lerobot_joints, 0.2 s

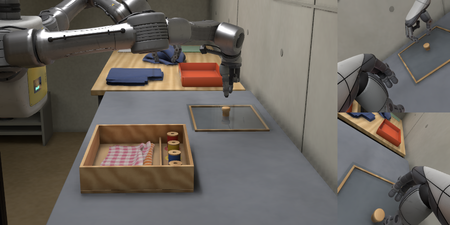R joints 97 22 -83 62 116 -48 -23, 741 131 100, 1 3 -100, 25 97 3, 38, tips 14 23 134, 26 78 135, 7 78 135, -11 43 71. L joints 97 97 -89 143 67 -65 76, 528 309 183, 0 0 -100, -100 -1 0, 45, tips 14 -20 134, 24 -82 135, 7 -81 135, -11 -81 131. Torso joints 599. Base. Camera 506 -1429 480, 2 96 -28, 100 -2 0
{"right_j1.pos": 97.2, "right_j2.pos": 21.9, "right_j3.pos": -83.2, "right_j4.pos": 62.4, "right_j5.pos": 115.7, "right_j6.pos": -48.2, "right_j7.pos": -22.6, "right_grip.pos": 37, "right_thumb_x.pos": 14.1, "right_thumb_y.pos": 23.5, "right_thumb_z.pos": 133.9, "right_index_x.pos": 25.9, "right_index_y.pos": 78.0, "right_index_z.pos": 135.4, "right_middle_x.pos": 6.7, "right_middle_y.pos": 77.9, "right_middle_z.pos": 134.9, "right_ring_x.pos": -10.8, "right_ring_y.pos": 43.1, "right_ring_z.pos": 70.9, "left_j1.pos": 96.5, "left_j2.pos": 96.8, "left_j3.pos": -89.0, "left_j4.pos": 143.4, "left_j5.pos": 67.2, "left_j6.pos": -64.8, "left_j7.pos": 76.0, "left_grip.pos": 44, "left_thumb_x.pos": 13.6, "left_thumb_y.pos": -20.0, "left_thumb_z.pos": 133.9, "left_index_x.pos": 24.5, "left_index_y.pos": -81.6, "left_index_z.pos": 135.3, "left_middle_x.pos": 6.6, "left_middle_y.pos": -81.4, "left_middle_z.pos": 135.4, "left_ring_x.pos": -11.2, "left_ring_y.pos": -81.3, "left_ring_z.pos": 131.2, "t1.pos": 598.9, "forward.pos": 0.0, "left.pos": 0.0, "turn_left.pos": 0.0}

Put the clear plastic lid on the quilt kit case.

{"right_j1.pos": 95.7, "right_j2.pos": 21.1, "right_j3.pos": -85.1, "right_j4.pos": 62.1, "right_j5.pos": 116.0, "right_j6.pos": -45.8, "right_j7.pos": -23.6, "right_grip.pos": 37, "right_thumb_x.pos": 14.1, "right_thumb_y.pos": 23.9, "right_thumb_z.pos": 133.9, "right_index_x.pos": 25.9, "right_index_y.pos": 77.6, "right_index_z.pos": 135.4, "right_middle_x.pos": 6.6, "right_middle_y.pos": 77.3, "right_middle_z.pos": 134.8, "right_ring_x.pos": -10.8, "right_ring_y.pos": 43.1, "right_ring_z.pos": 71.0, "left_j1.pos": 96.6, "left_j2.pos": 96.7, "left_j3.pos": -88.9, "left_j4.pos": 143.3, "left_j5.pos": 67.4, "left_j6.pos": -64.8, "left_j7.pos": 75.9, "left_grip.pos": 44, "left_thumb_x.pos": 13.7, "left_thumb_y.pos": -19.9, "left_thumb_z.pos": 133.9, "left_index_x.pos": 25.2, "left_index_y.pos": -82.1, "left_index_z.pos": 135.5, "left_middle_x.pos": 6.6, "left_middle_y.pos": -81.4, "left_middle_z.pos": 135.4, "left_ring_x.pos": -11.2, "left_ring_y.pos": -81.2, "left_ring_z.pos": 131.2, "t1.pos": 597.9, "forward.pos": 0.2, "left.pos": 0.0, "turn_left.pos": 0.0}
